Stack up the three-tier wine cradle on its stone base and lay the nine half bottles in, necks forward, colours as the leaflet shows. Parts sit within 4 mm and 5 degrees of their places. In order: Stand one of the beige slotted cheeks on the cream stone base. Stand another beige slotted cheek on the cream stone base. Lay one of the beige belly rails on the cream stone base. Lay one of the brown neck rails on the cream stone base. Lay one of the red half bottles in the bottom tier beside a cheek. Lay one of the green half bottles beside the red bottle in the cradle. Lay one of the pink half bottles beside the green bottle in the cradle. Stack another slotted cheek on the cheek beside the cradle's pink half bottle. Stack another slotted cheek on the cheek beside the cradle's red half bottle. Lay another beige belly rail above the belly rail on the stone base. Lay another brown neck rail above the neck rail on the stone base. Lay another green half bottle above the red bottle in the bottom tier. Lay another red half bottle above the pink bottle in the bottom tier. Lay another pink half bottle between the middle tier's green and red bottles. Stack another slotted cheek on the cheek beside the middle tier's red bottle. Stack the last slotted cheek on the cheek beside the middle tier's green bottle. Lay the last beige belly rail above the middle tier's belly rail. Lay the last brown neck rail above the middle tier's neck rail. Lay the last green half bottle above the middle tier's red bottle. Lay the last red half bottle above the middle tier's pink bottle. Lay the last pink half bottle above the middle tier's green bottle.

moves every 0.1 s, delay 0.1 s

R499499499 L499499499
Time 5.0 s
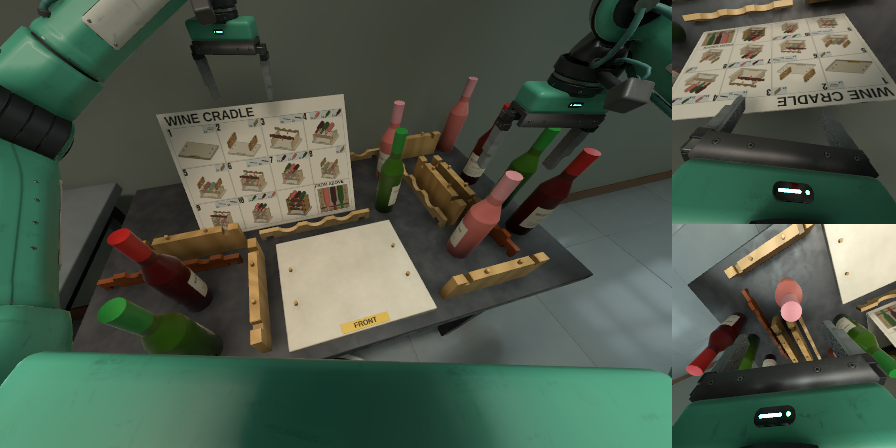C550 R578563333500600500400500502110e644548282 L445552378500600500400500502110e385536318 E501551

R499498499 L500498499
R500495499e499497501 L500495499e502497501
R500491499e499492501 L500491499e501493501
R500487499e499488501 L499487498e501488501
R499484498e499485501 L499484498e501485501
R499480499e499482501 L499481499e501482501
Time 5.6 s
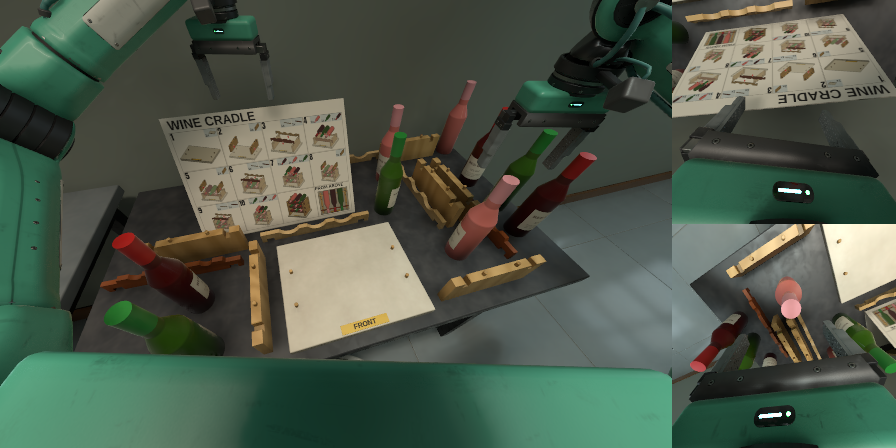C550 R578563333500600500400500502110e644547282 L445552378500600500400500502110e385535318 E501551

R499476499e499478502 L500477499e502478501
R499474499e498477502 L500474499e503477501
R500475499e498479503 L499474499e503479501
R500475499e498480503 L499475499e503479501
R499479499e499482502 L499480499e502481501
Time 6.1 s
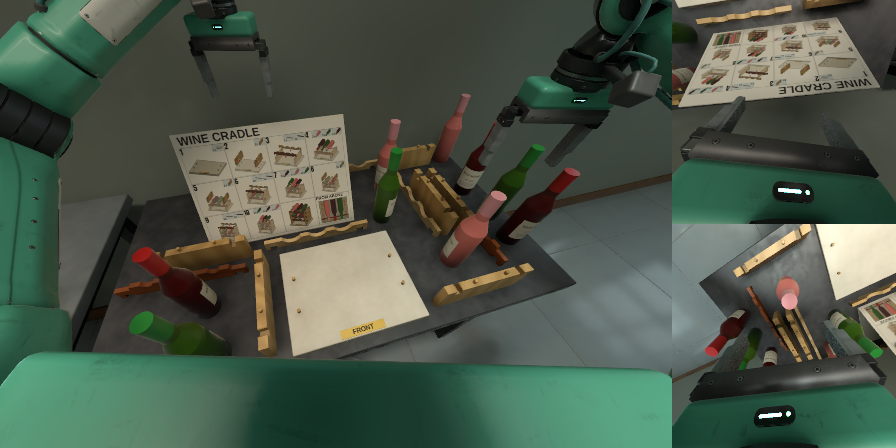C550 R578561333500600500400500502110e644546283 L445550378500600500400500502110e386534318 E501551

R499481499e499482502 L500482499e501483501
R499480499e499481501 L500480498e501481501
R499480499e499480501 L499479498e501481501
R499479498e499480502 L499478498e502480501
R500478498e499480502 L499479499e502480501
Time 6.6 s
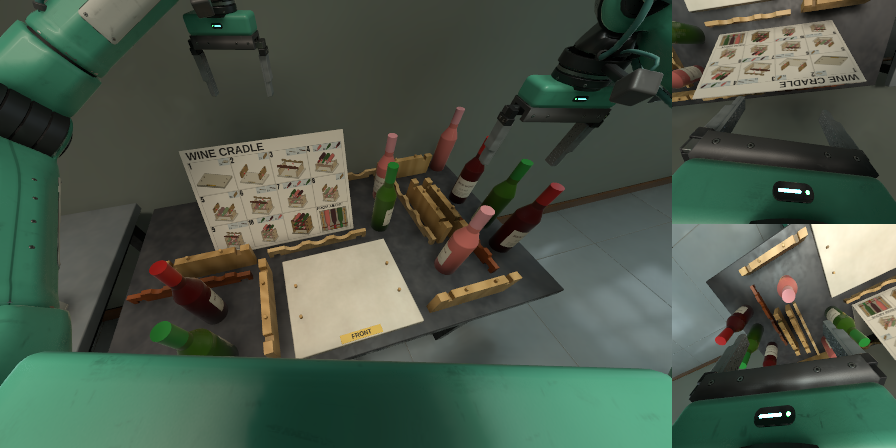C550 R578561333500600500400500502110e644546282 L445550378500600500400500502110e386534318 E501551

R500478499e499480502 L500479499e502480501
R500480499e499481502 L500480499e501481501
R499478499e499479502 L499478499e502479501
R499479499e499480501 L499480499e501481501
R499478499e499479502 L499478498e502480501
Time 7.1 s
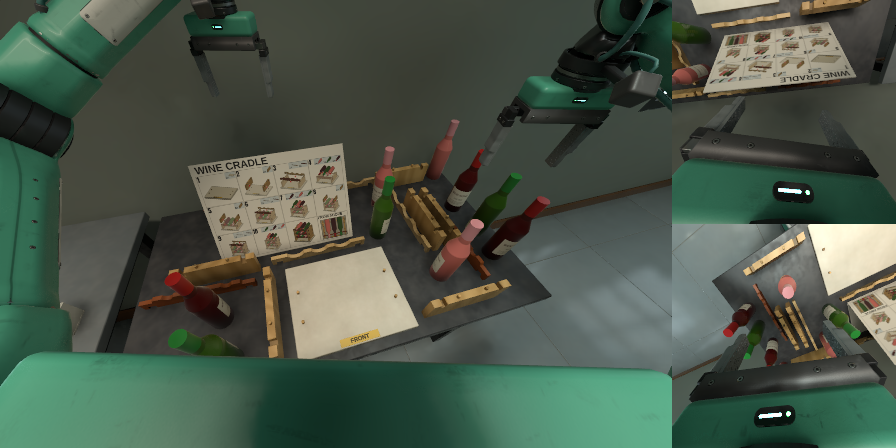C550 R578561333500600500400500502110e644546282 L445550378500600500400500502110e386534318 E501551

R499478499e499480502 L500478498e502480501
R499478499e499480502 L499478499e502480501
R499479498e499480502 L499479499e502480501
R499481498e499481501 L499481499e501481501
R500479499e499481502 L500479499e502481501
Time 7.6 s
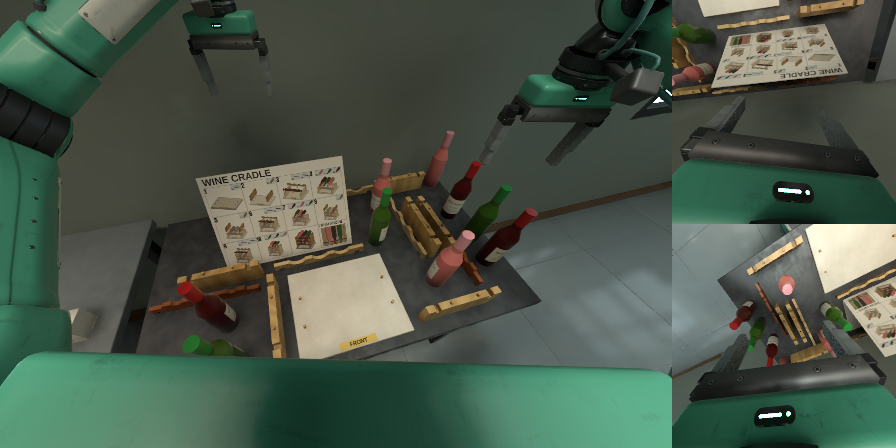C550 R578561333500600500400500502110e644546282 L445550378500600500400500502110e386534318 E501551

R500478499e499480502 L500479498e502481501
R499478499e499480502 L500478498e502480501
R499480498e499481502 L499480498e501481501
R499477499e499479502 L499477499e502479501
R499478499e499479501 L499479499e502479501
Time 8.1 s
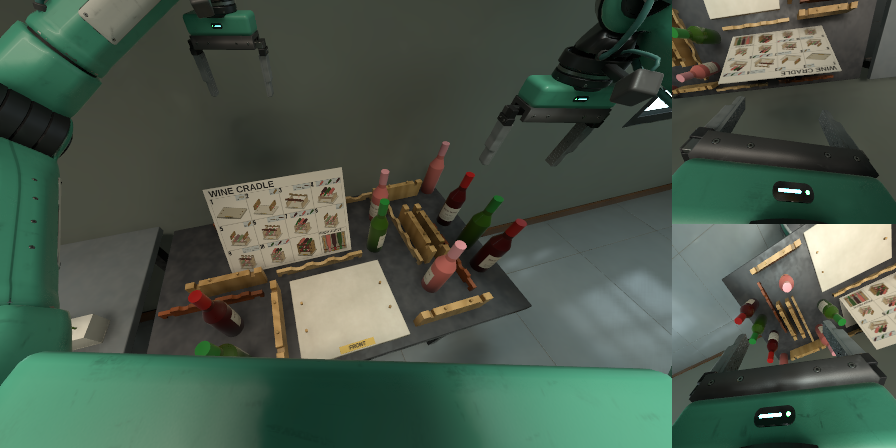C550 R578561333500600500400500502110e644546282 L445550378500600500400500502110e386534318 E501551

R499480499e499481502 L499480499e502481501
R500481498e499482502 L499481499e502482501
R500480499e499482502 L499480499e502482502
R499478499e499479502 L500478498e502480501
R499477499e499479502 L500477498e502479501
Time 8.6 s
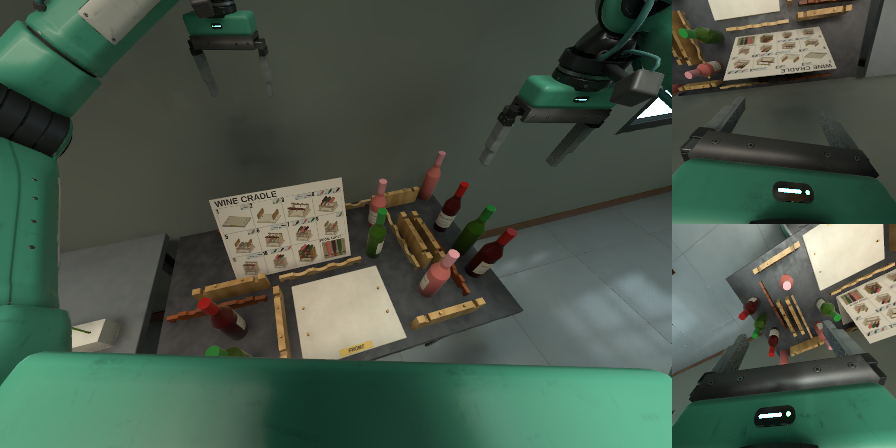C550 R578561333500600500400500502110e644546282 L445550378500600500400500502110e386534318 E501551

R499478498e499479502 L499478498e502479501
R499479498e499480502 L499479498e502480501
R499480499e499481502 L499480499e502481501
R499481499e499482502 L499482499e502482501
R499484499e500484501 L499485499e501484501
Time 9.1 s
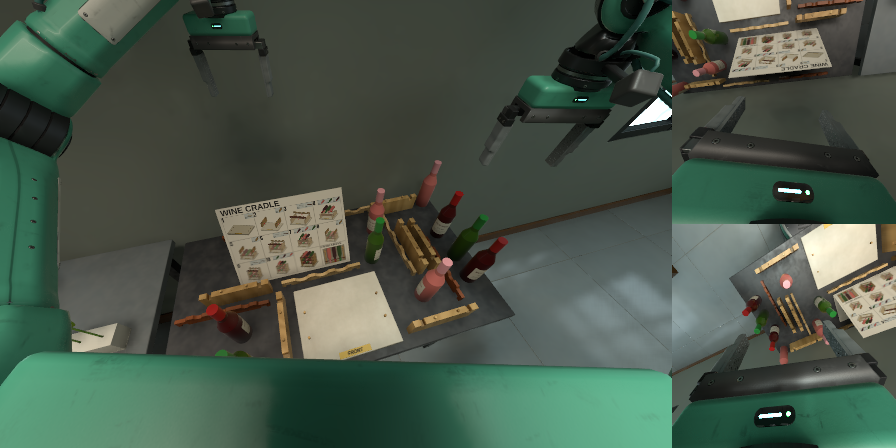C550 R578561333500600500400500502110e644546282 L445550378500600500400500502110e386534318 E501551

R500488498e500486500 L499488498e500487501
R500492498e500491501 L500492498e502491502
hold
L499498499
L499498499
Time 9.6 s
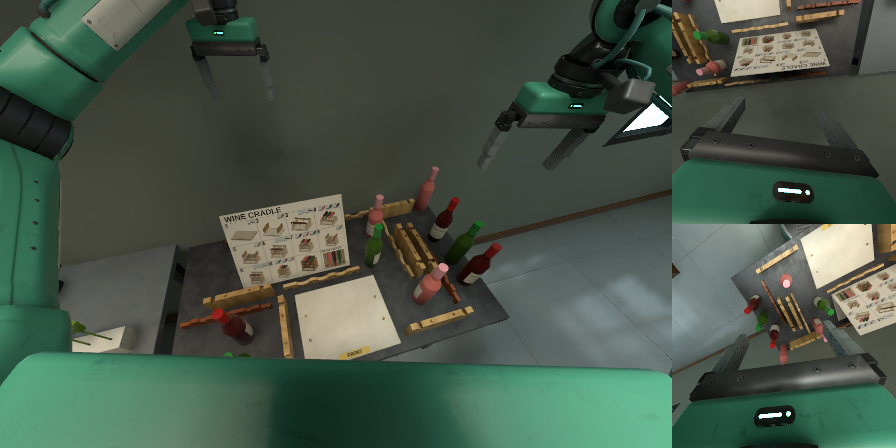C550 R578563333500600500400500502110e644548282 L445552378500600500400500502110e385536318 E501551

R499498499
hold
hold
B495494506
B487483517
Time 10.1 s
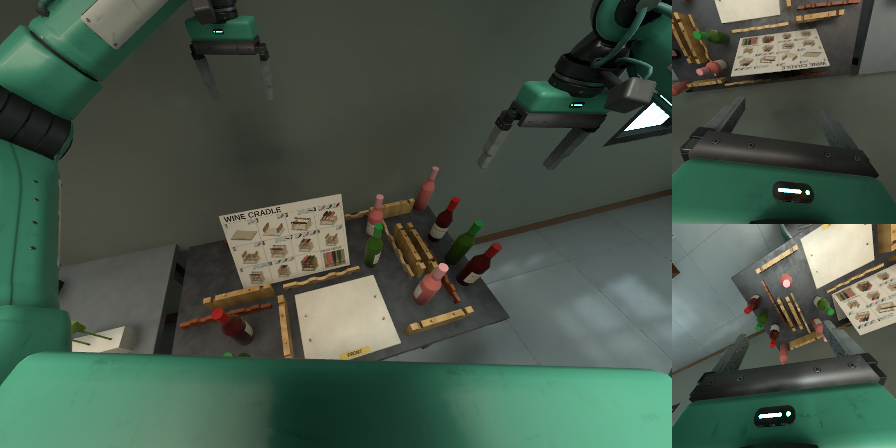C550 R578563333500600500400500502110e645548281 L445552377500600500400500502110e386536317 E501551

B478471530
B472462539
B467454545
B464450549
B464450550
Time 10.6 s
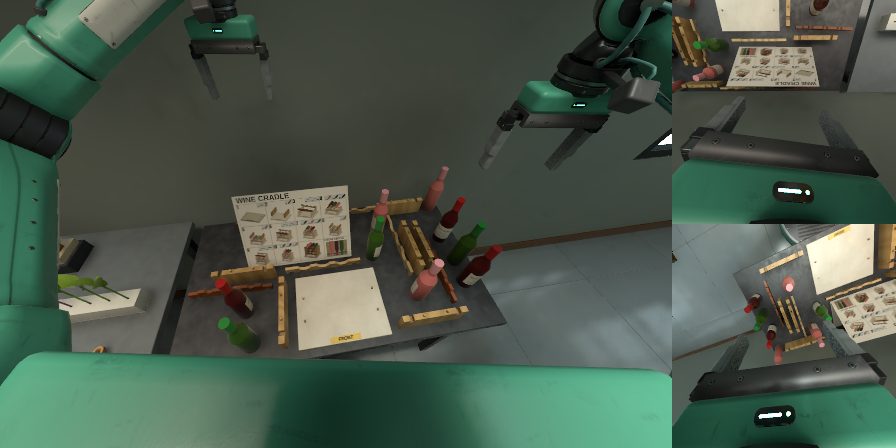C550 R578562333500600500400500502110e645548282 L445551377500600500400500502110e385536318 E501551

B467454547
B471461540
B478471530
B486482518
hold
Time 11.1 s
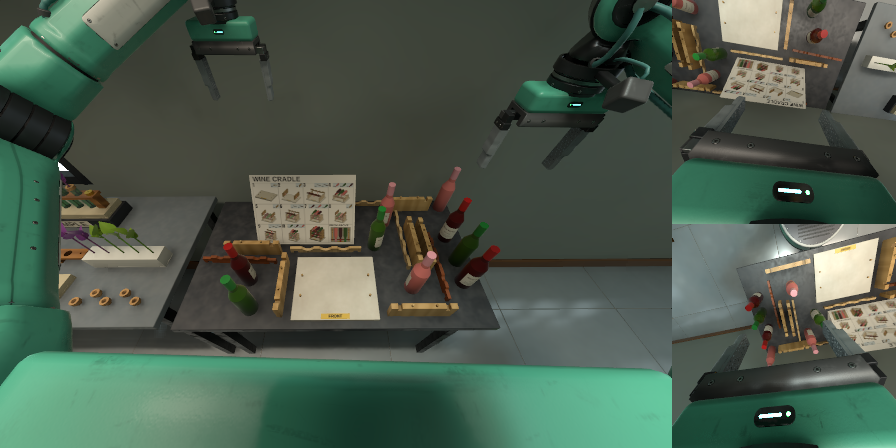C550 R577563334500600500400500502110e643548284 L444551378500600500400500502110e384536319 E501551

hold
hold
hold
hold
hold
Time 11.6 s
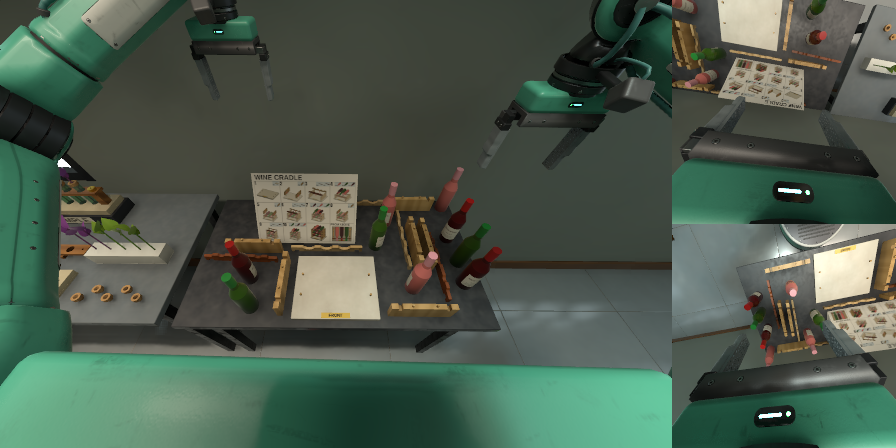C550 R578563333500600500400500502110e645548281 L445552377500600500400500502110e385536317 E501551

hold
hold
hold
hold
hold
